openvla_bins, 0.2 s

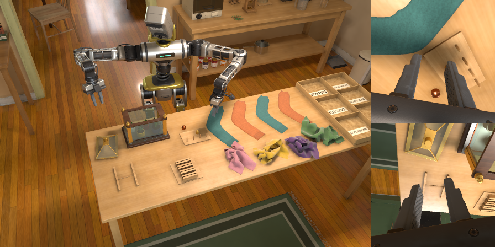R -484 -116 1730, 12 87 49, 75 -40 53, 30. L 183 -67 1936, -8 78 62, -42 54 -73, 33. Base. Camera 1449, 3 -72 -69

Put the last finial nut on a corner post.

128 128 127 128 129 128 68 100 153 139 135 142 137 76 128 128 128
